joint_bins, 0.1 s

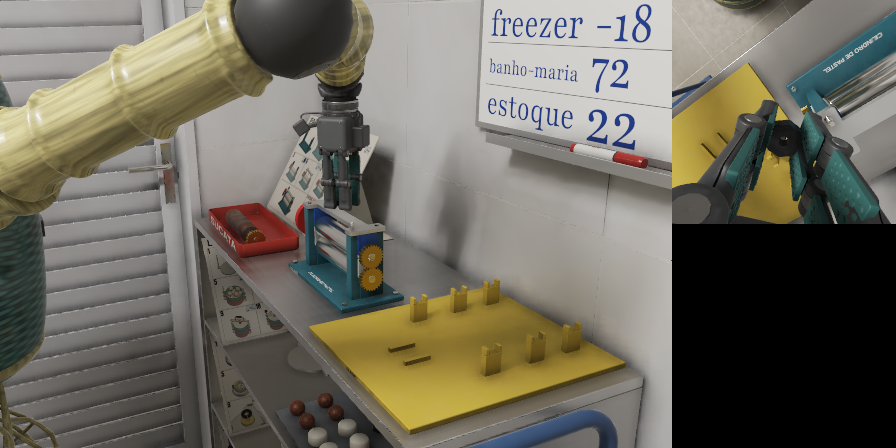R joints 125 45 61 111 111 79 -65, 681 -185 233, 0 -1 -100, 84 55 0, 23. Torso joints 696. Base. Camera 88 -1170 546, 48 82 -30, 86 -51 -2

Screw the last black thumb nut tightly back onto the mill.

126 126 130 126 128 129 113 33 128 128 128 128
